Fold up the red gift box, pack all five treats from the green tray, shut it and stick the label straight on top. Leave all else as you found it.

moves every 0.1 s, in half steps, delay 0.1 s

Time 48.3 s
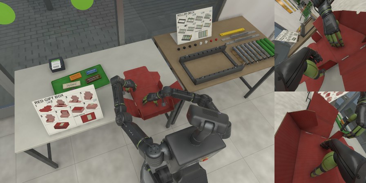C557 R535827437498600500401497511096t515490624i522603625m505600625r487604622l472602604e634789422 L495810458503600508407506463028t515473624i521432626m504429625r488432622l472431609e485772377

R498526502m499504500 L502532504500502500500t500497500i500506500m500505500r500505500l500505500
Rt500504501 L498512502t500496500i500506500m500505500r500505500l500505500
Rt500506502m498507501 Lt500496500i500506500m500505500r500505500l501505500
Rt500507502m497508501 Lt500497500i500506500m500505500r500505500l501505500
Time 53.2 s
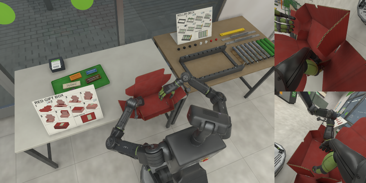C557 R564801436484597483407480470069t517505625i521590625m504589625r488589622l473587610e656781422 L505820433464584541409479465000t515462624i519449626m505449624r488452622l472451609e469794343

Rt552564471i505545478m500544492r497532493l494517492
Rt525574456m500549482r496542485l491525484
Rt491563458i502519485m500535482r496537482l490528478
Rt481538474i501507493m500515489r498523483
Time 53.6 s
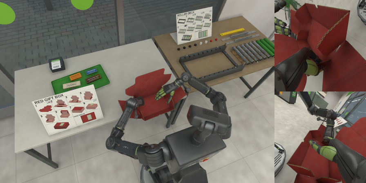C557 R564801436484597483407480470044t575578591i526636605m504639615r484628612l466608600e656781422 L505820433464584541409479465000t515462624i519449626m505449624r488452622l472451609e469794343

Rt487515490i501506493m500509492r499511489l496510490
Rt494504498m500506494l499502497
R512508500504498500500t497501501m500505495l499502498 L496512500498498500500
R544532506512494504500i500501499l500501498 L498512500498494498500
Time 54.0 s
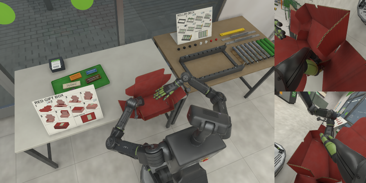C557 R564801436484597483407480469029t557604574i527643597m504652604r483641602l460622586e656781422 L505820433464584541409479465000t515462624i519449626m505449624r488452622l472451609e469794343

R574552512518490508500l500500499 L498514500496492498500
R588558518522488510500e578508458 L498514500496494500500
R574558516518490508500t501500500
R538562508510494502500
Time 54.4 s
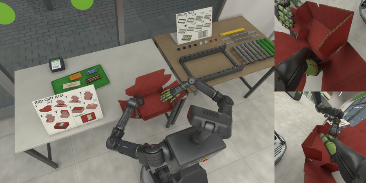C557 R579812440479598496411479460030t556604575i527643597m504654602r483642602l460622585e668783416 L506820434463584539410479461000t515462624i519449626m505449624r488452622l472451609e469794344

R504558510t501500500
R482538528500500500500t499500500 L496512498
R474522542
R472518546t499500501
